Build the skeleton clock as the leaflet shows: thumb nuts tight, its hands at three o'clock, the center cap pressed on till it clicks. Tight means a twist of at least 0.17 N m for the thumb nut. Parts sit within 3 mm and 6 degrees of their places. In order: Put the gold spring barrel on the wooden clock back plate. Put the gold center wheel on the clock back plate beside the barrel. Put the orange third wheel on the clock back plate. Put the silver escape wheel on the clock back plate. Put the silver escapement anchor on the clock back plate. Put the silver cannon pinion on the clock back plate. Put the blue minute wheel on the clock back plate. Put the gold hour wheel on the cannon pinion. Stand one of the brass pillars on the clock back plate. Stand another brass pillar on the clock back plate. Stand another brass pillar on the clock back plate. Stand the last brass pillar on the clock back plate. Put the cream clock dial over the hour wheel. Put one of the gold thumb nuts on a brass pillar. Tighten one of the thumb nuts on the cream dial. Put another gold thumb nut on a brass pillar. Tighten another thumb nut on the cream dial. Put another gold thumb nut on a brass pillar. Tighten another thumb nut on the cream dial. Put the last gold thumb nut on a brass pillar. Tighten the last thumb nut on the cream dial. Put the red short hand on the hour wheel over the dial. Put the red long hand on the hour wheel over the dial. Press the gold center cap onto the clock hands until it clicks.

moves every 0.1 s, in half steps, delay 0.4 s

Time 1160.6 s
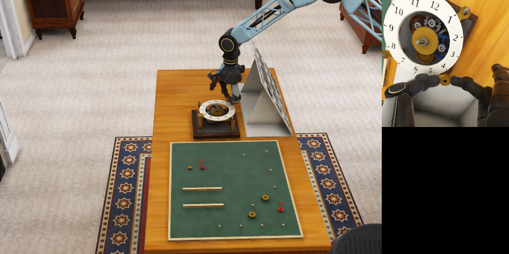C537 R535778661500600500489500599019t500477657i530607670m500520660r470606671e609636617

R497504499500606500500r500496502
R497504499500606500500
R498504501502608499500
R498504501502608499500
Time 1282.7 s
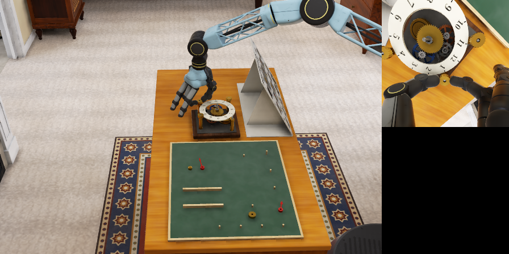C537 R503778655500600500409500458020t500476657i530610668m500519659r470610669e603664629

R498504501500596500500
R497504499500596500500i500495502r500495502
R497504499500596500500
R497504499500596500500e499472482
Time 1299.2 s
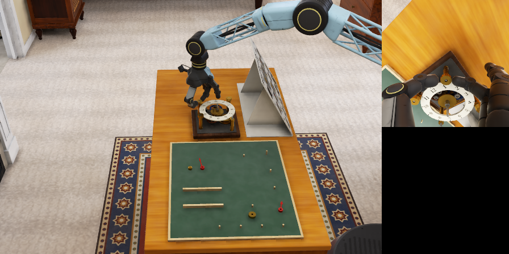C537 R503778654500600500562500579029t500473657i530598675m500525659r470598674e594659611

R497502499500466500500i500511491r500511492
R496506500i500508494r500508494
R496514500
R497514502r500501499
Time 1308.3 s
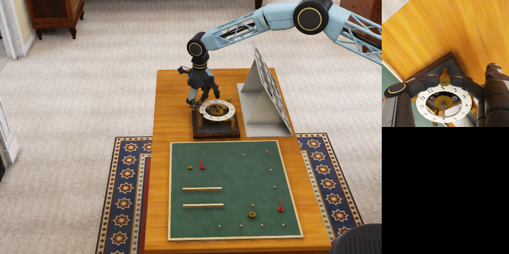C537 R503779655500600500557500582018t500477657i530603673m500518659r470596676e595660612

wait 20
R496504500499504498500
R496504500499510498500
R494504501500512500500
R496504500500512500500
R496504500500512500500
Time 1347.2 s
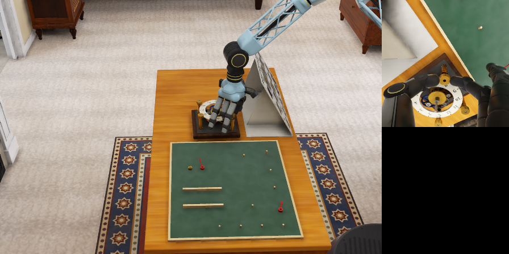C537 R535776628499600498441498420020t500476658i530601673m500519660r470606671e625637637

hold
hold
hold
R496506500t500505498i500498501m500494498r500499501
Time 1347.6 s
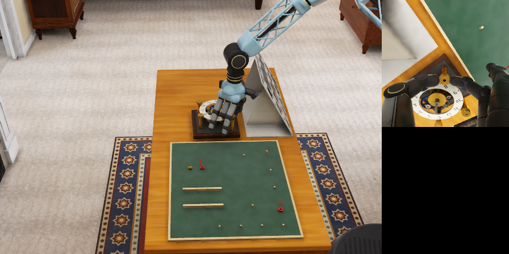C537 R536777628499600498441498420020t500476658i530601673m500519660r470606671e625638637

R496506500500502500500i500496502m500493498r500498501
R496506500500512500500t500506498
R496504500500524500500i500496502r500499500
R496504500500532500500m500493497r500498501
R497504502500534500500t500505498r500496502
R497504502500532500500
R497504502499530498500
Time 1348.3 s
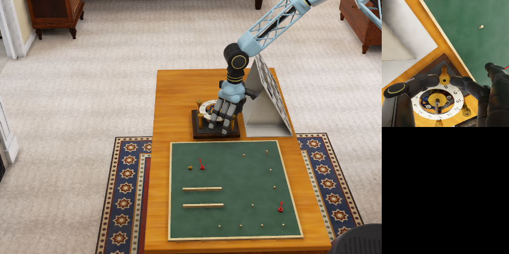C537 R536777628499600499434498424019t500476657i530597675m500519660r470603673e624637636

R496504500499520498500i500499501r500497501
Re509488499
hold
Rr500497501
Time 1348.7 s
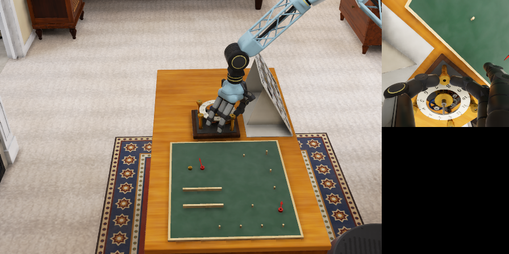C537 R536777628498600499419498441019t500476657i530595676m500519660r470600674e623635633

hold
hold
hold
hold
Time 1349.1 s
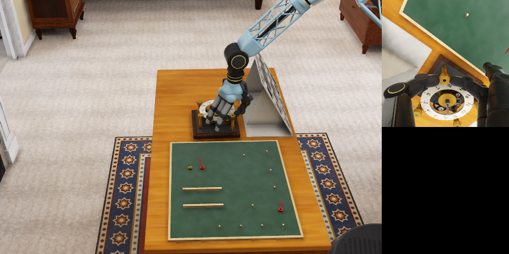C537 R536777628499600499417498444019t500476657i530595677m500519660r470595676e623635634

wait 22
Rt500504499m500495498
Rt500501499m500498499
Rt500499500m500501500
hold
Rt500499500m500501500
Rm500501500
Rt500497500m500503500
Rt500494500i500510495m500507500r500510495
Rt500493500i500517491r500519489
Rt500497500i500519489r500520488
Rt500501500i500516489m500502500r500518488
Ri500512491r500511492
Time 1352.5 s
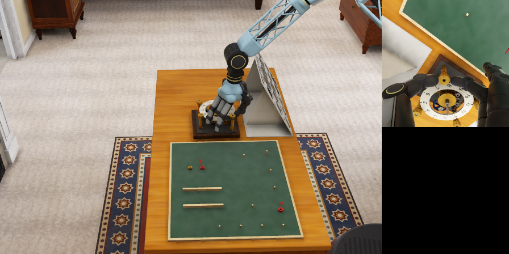C537 R535777628499600498417498444030t500471658i530600674m500524660r470600674e623635633

R498502501i500509492r500507494
R498496501i500506495r500504496
R498488501500498500500i500503497
R498480501502488499500i500505496
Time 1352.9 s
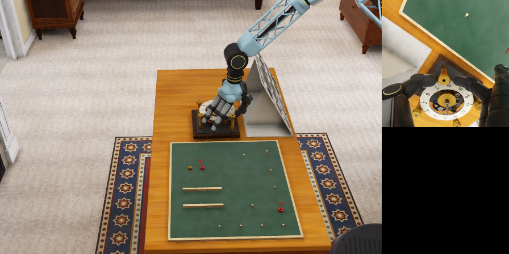C537 R535777628499600498417498444034t500470657i530618662m500527660r470620661e623635633

R498476501502476499500i500503497r500501499
R498476501501470497500i500502498
R499478503501472497500
R499488503501482497500
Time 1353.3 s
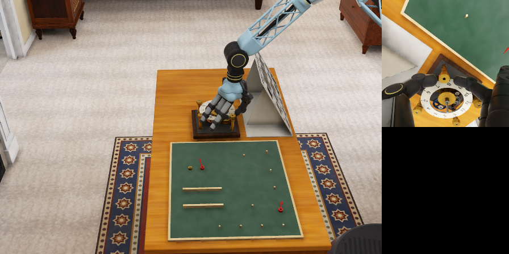C537 R536774628499600499419498442034t500470657i530623659m500527660r470624657e624634633

R497496499
hold
R497504502500500500500
hold
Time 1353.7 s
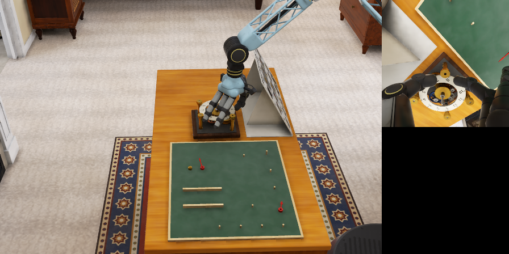C537 R536770628500600500431500428034t500470657i530625657m500527660r470624657e626632634

R498504501t500498503i500498501m500503502r500499501
Rt500489512i500491508m500516513r500491508
Rt500463521i500479515m500539519r500479515
Rt500450517i500474517m500548515r500474517
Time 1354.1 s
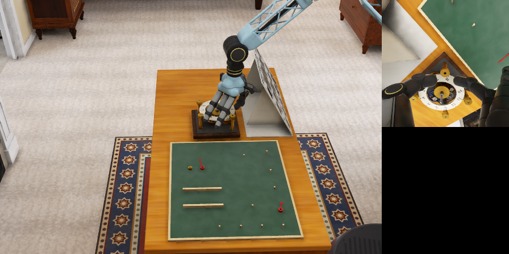C537 R536769628500600500431500427034t500470657i530625657m500527660r470624657e626632634

Rt500451506i500479512m500540505r500475514
Ri500485507
Rt500485496m500511498
Rt500494498m500507498
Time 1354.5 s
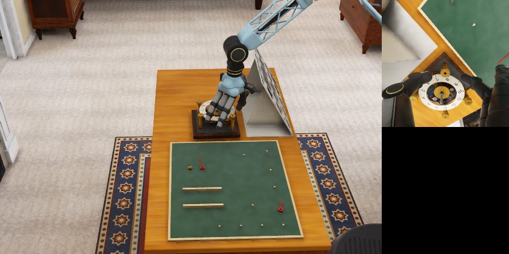C537 R536770628500600500431500427101t500439678i530606671m500564680r470606670e626632634

Rm500505499
Rt500502499i500496500m500497499r500496500
R497504499500498500500t500507500i500492500m500492500r500492500
R497504499500496500500t500509500i500490500m500489500r500490500
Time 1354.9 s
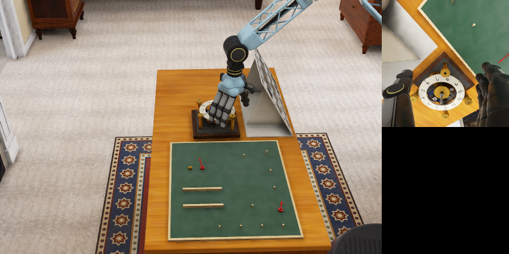C537 R536769628500600500431500427152t500409676i530592678m500588679r470591678e626632634

R498504501500494500500t500510500i500490500m500490500r500490500
Rt500509500i500490500m500490500r500490500
R498504501500496500500t500508500i500490500m500490500r500490500
R497504499500496500500t500507500i500490500m500489500r500490500
R497504499500496500500t500507500i500489500m500489500r500490500
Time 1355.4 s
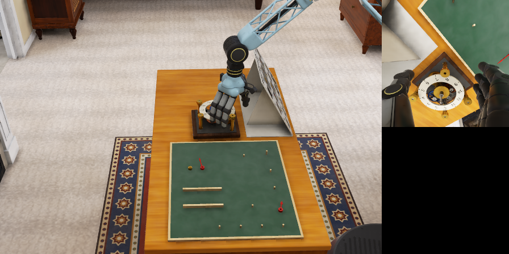C537 R536770628500600500432500426140t500416676i530581678m500579678r470581678e626633634

R498504501499496498500t500507499i500489500m500489500r500489500
R498504501499496498500t500507499i500489500m500489500r500489500
R497504499500496500500t500508499i500489500m500488500r500489500
R497506499500496500500t500509500i500489500m500488500r500489500
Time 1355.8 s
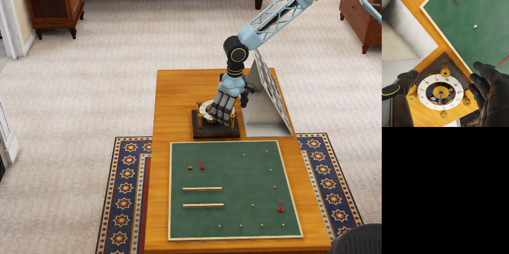C537 R536770628500600500435500424114t500427677i530567678m500564678r470567678e626633635

R497504499500496500500t500510500i500489500m500495500r500489500
R498504501500496500500t500510500i500495500m500496500r500495500
R498504501500496500500t500511500i500496500m500497500r500496500
R497504499500496500500t500510500e516492507
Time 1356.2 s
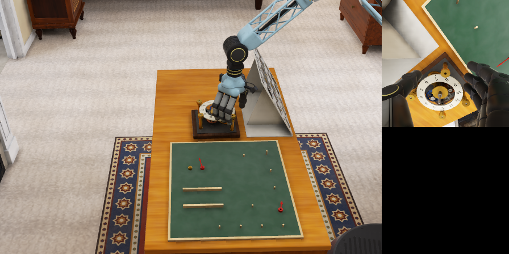C537 R536770628500600500437500422095t500434676i530555678m500552678r470555678e626633635

R496504500500496500500t500499500i500498500
R497504502500496500500t500502500i500496500m500497500r500496500
R498504501500496500500t500502500i500499500m500499500r500499500
Rt500505500
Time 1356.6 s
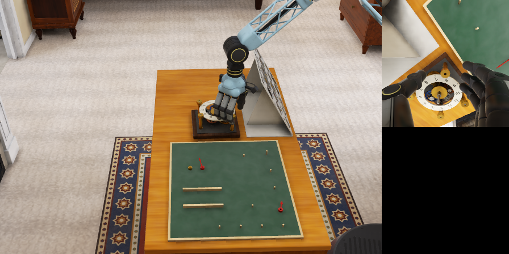C537 R536770628500600500439500421078t500445676i530547678m500547678r470547678e626634636

Rt500505500m500501500
Rt500502500i500499500m500499500r500499500
Rm500498500
Rt500504500i500495500m500495500r500495500
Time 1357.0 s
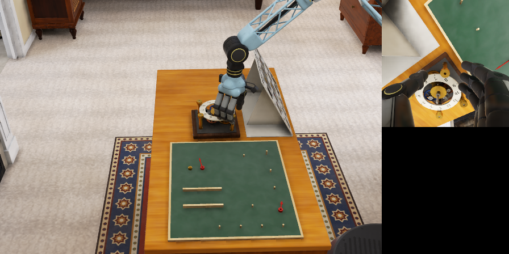C537 R536770628500600500441500419073t500448676i530545678m500545678r470545678e627634636

R498504501t500507500i500492500m500492500r500492500
Rt500510500i500489500m500490500r500489500
Rt500512500i500489500m500489500r500489500
Rt500512500i500495500m500494500r500494500
Rt500507500i500495500m500494500r500494500
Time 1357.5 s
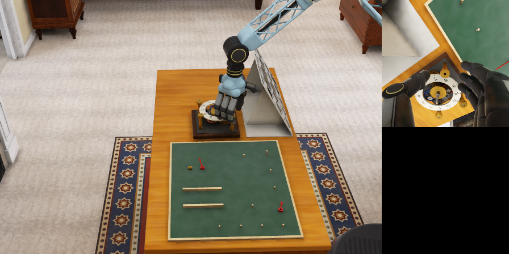C537 R536770628500600500442500419063t500454676i530541678m500540678r470541678e627634636

Rt500506500i500496500m500496500r500496500
Rt500502499i500499499m500499499r500498499
Rt500506498i500497499m500497499r500497499
Rt500501500i500499500m500499500r500499500
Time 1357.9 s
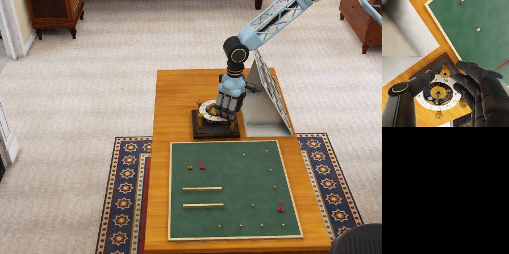C537 R536770628500600500442500419041t500466676i530532678m500531678r470531678e627634636

R496506500t500503500i500498500m500498500r500498500
Rt500505499i500498500m500497500r500497500
R498508501t500501500i500499500m500500501r500501500
R498506501m500501500r500501500
Rt500498501
R497506499m500501500
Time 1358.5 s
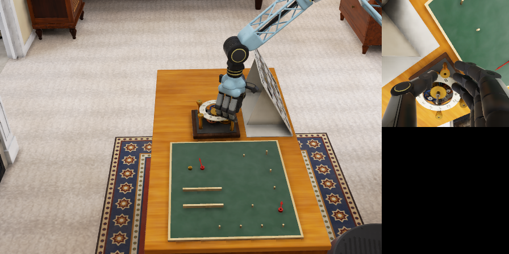C537 R536770628500600500442500419033t500470676i530528678m500527678r470527678e626634636

R498512501
R498514501
hold
hold
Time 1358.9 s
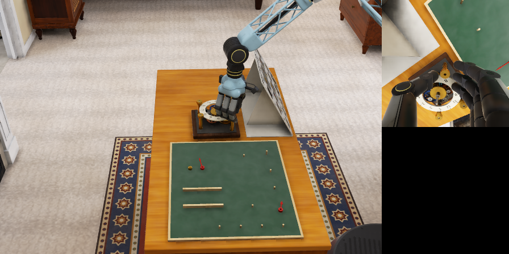C537 R536771628500600500442500419033t500471676i530527678m500527678r470527678e626635636

hold
hold
Rt500502500i500499500m500498500r500499500
Rt500505500i500496500m500495500r500495500
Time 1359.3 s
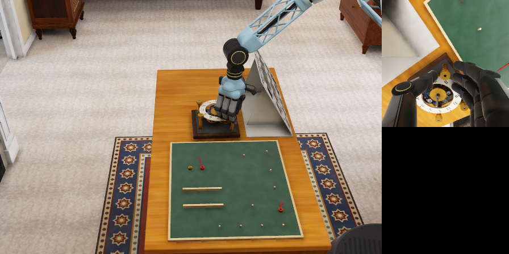C537 R536772628500600500442500419033t500471676i530527678m500528678r470527678e626635637

Rt500505500m500495500
Rt500505500i500496500m500495500r500495500
Rt500504500i500496500m500496500r500496500
Rt500501500i500501500m500499500r500501500
Rt500504498i500501500m500499499r500500499
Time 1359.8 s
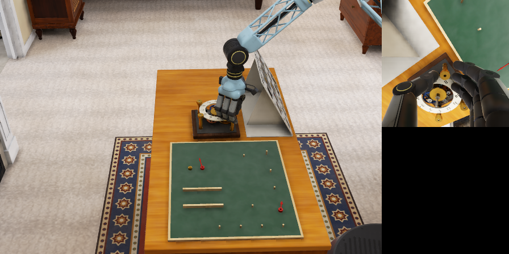C537 R536772628500600500442500419026t500474676i530524678m500524678r470524678e626635637

Rt500507497i500499499m500497498r500498499
R497504499500506500500t500508497i500497499r500497499
R497502499500538500500m500496499
R497502499500572500500i500498500r500498500
R496502498500592500500m500495499
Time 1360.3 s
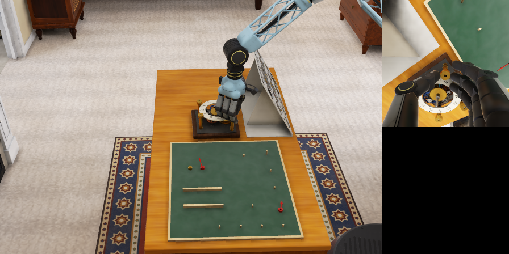C537 R536772628500600500441500419021t500477675i530522677m500522678r470521677e626635637

R496504498499596498500t500507498i500499500e493466462
R496502498500596500500i500499500r500499500e493468462
R496504498500596500500
R496504498500596500500i500499500m500495499r500499500
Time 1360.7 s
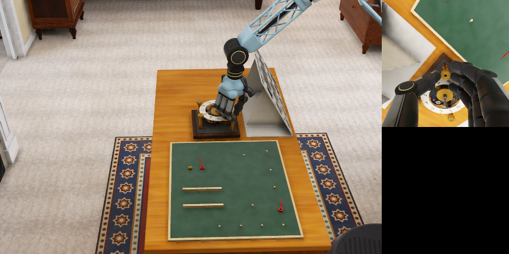C537 R536772628500600499410500456020t500478675i530520677m500521678r470519677e624632631

R495504499500596500500
R495504499500596500500
R495504499500598500500t500508498
R495504499500598500500e490476457
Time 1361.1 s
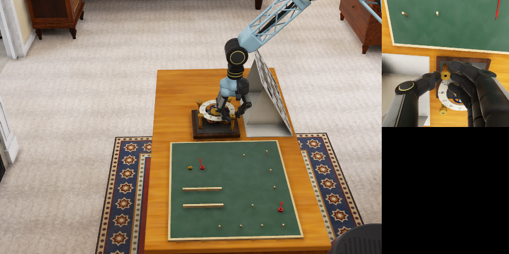C537 R537772628500600499401500512020t500478675i530519677m500521678r470518677e621628624

R494504501500596500500i500499500r500499500e491478459
R494504501500596500500e490478457
R496504500502596499500t500507498m500494498e490480452
R496504500502596499500t500506498e490480452
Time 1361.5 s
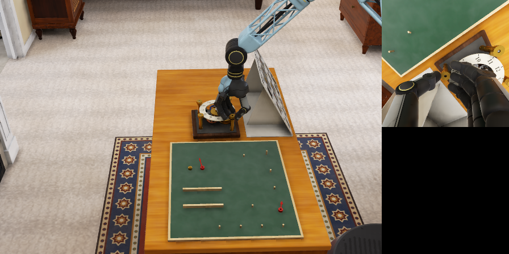C537 R537772627500600499430500571020t500478675i530519677m500521678r470517677e617625615

R494504501500596500500t500505498i500501500m500495498r500501500
R495504503500596500500m500496499
R495504503500598500500t500504499m500495499
R497504502502598499500
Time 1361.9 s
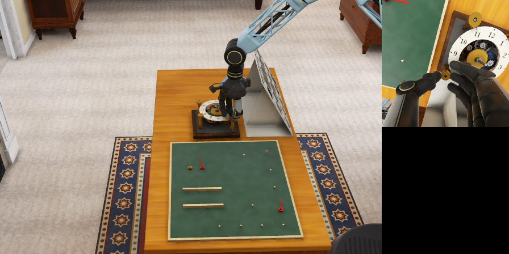C537 R537772627500600500488500599020t500479675i530518677m500522678r470517677e613623607

R497504502502596499500t500505498m500494498
R497504502502596499500
R497504502500596500500e493490457
R498504501500596500500t500505499m500493498e494492459
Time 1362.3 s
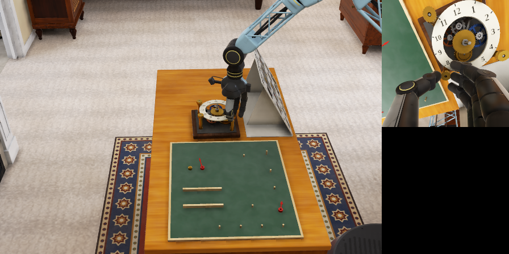C537 R536772627500600500559500580020t500478676i530519677m500522678r470517677e610623598

R498504501499594498500i500499500r500499500e493494457
R498504501501594497500t500506498e490494452
R498504501502594499500t500506498e490496452
R498504501502596499500t500505498m500494498e492496451
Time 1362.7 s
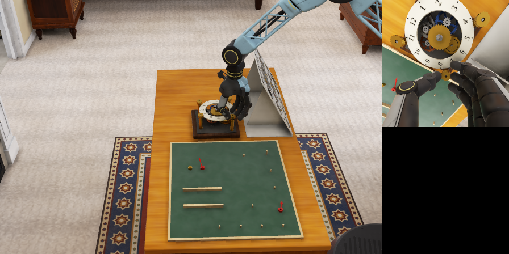C537 R536772627500600500594501534020t500479675i530519677m500522678r470518677e606623589

R497504499500590500500t500504499
R497504499500558500500i500501500r500501500
Rt500503499
hold
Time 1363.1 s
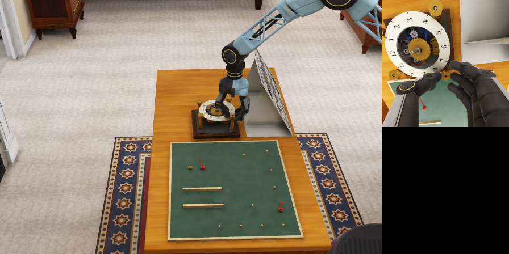C537 R536772627500600500595500469020t500479675i530518677m500522678r470517677e603625580

R497504499499500498500t500502500i500501501m500495499r500501501
Rt500501500i500501501r500501501
hold
Rt500502499m500496499
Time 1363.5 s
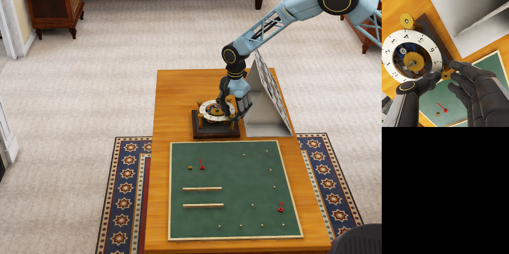C537 R535772627500600500584500446020t500478676i530519677m500522678r470517677e601626577

Rt500501500m500498500
Rt500501500m500501500
Rt500499500
Ri500501500r500501500
Rt500498500i500502500m500501500r500502500
Rm500502500
Rt500494500i500505500m500505500r500506500
Ri500505500r500507500
Rm500502499
Ri500503500
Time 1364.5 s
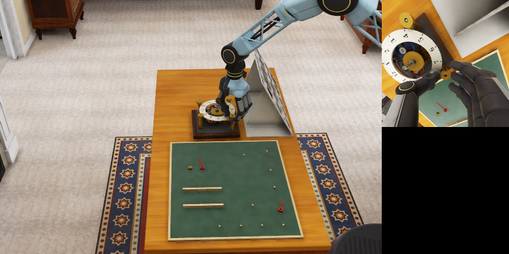C537 R535772627500600500584499446025t500476676i530522678m500524679r470520678e601626577

hold
hold
R498504501
R498506501e504490488
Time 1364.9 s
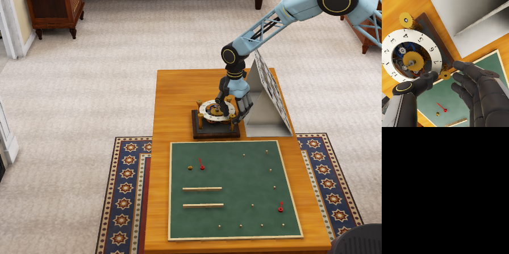C537 R535772627500600500584499446033t500471676i530527678m500527678r470527678e601626577

R498506501500484500500e504490484
R497504499500456500500
R497502499500432500500
R498502504500416500500
R497504502500402500500
R496504500500392500500
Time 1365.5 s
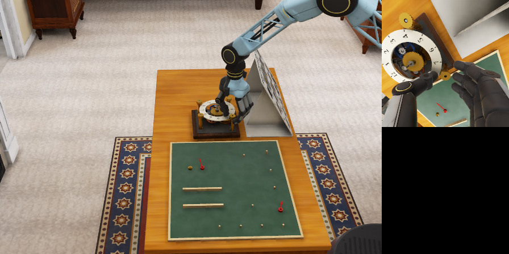C537 R536773627500600500588499452033t500471676i530527678m500527678r470527678e601626576

R497504499500388500500
R498502501498388501500e535476554
R498502501498390501500e536478556
R498502504498390501500e536482556
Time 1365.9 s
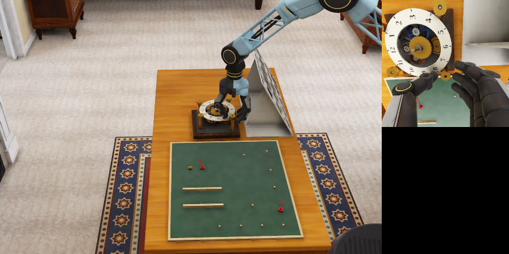C537 R536773627501600500599499511033t500471676i530527678m500527678r470527678e604625583

R498504501500390500500e533484550
R498506501500388500500
R498504501498388501500
R498504501498390501500
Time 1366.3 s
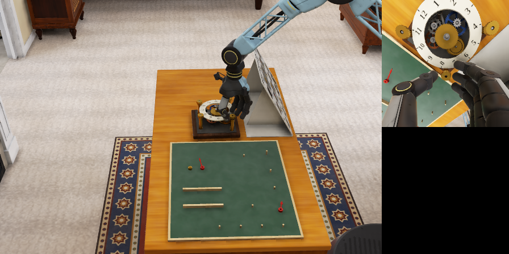C537 R536772627500600500563500578033t500471676i530527678m500527678r470527678e608623594

R497504502498390501500
R498504501500390500500
R498504501500388500500e534498552
R498502501499390498500e535500554
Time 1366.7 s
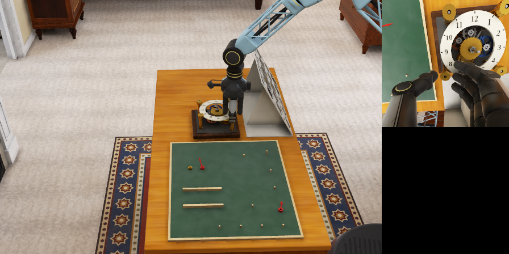C537 R536772627500600500481500598033t500471676i530527678m500527678r470527678e612623604

R498504501499392498500
R497504502498394501500
R497506499498394501500
R498504501500394500500
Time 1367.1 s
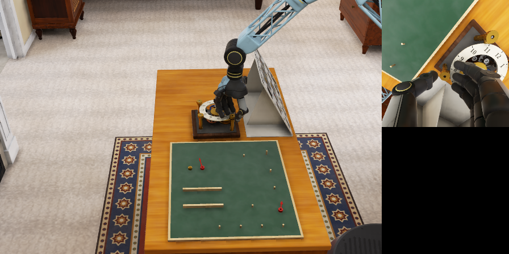C537 R536772627500600500423500564033t500471676i530527678m500527678r470527678e616625614

R497504499500394500500e531510547
R497506499500396500500
R498504501499398498500
R497504502500408500500
